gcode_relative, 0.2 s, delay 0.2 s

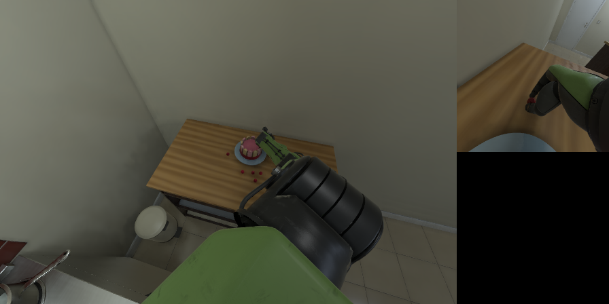R 294 -644 914, 14 -27 -95, -83 -56 4, 7, tips 15 29 124, 16 59 126, 6 44 68, -10 42 60. Base. Camera 103 -50 1689, 42 -39 -82, -68 -73 0

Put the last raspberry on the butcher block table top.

G91 G1 X-0.4 Y-0.1 Z-1.1 A0.0 B0.0 C0.0 S0.0
